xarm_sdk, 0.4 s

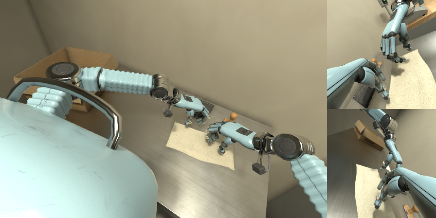R 562 -130 970, 1 0 -100, 44 90 0, 37, tips 16 62 127, 25 116 127, 7 116 127, -11 117 122, -28 120 106. L 618 -4 969, -1 0 -100, -68 74 0, 37, tips 16 -62 127, 25 -116 127, 6 -116 127, -11 -117 123, -28 -119 106. Camera 135 -91 1462, 66 33 -68, 51 -85 9
right.set_servo_cartesian([562.2, -130.2, 970.3, 179.9, 0.4, 153.7])
right.set_gripper_position(292)
right.move_thumb(16.2, 62.3, 127.0)
right.move_index(24.7, 116.0, 127.4)
right.move_middle(6.7, 116.0, 127.4)
right.move_ring(-11.1, 116.6, 122.3)
right.move_little(-28.1, 120.0, 106.4)
left.set_servo_cartesian([618.3, -3.7, 968.9, 179.8, -0.3, -137.5])
left.set_gripper_position(293)
left.move_thumb(16.1, -62.2, 127.0)
left.move_index(24.6, -116.0, 127.3)
left.move_middle(6.4, -116.0, 127.0)
left.move_ring(-11.4, -116.8, 122.7)
left.move_little(-27.9, -119.4, 106.3)

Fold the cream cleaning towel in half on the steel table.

right.set_servo_cartesian([537.7, -117.3, 973.4, 180.1, 0.0, 171.1])
right.set_gripper_position(294)
right.move_thumb(16.0, 62.2, 126.8)
right.move_index(24.7, 116.1, 127.4)
right.move_middle(6.7, 116.2, 127.5)
right.move_ring(-11.0, 116.7, 122.3)
right.move_little(-28.0, 120.2, 106.4)
left.set_servo_cartesian([620.1, -19.9, 972.2, 179.9, 0.0, -154.4])
left.set_gripper_position(290)
left.move_thumb(16.1, -62.5, 127.0)
left.move_index(24.6, -116.2, 127.4)
left.move_middle(6.3, -116.2, 127.0)
left.move_ring(-11.4, -117.0, 122.7)
left.move_little(-27.9, -119.6, 106.3)
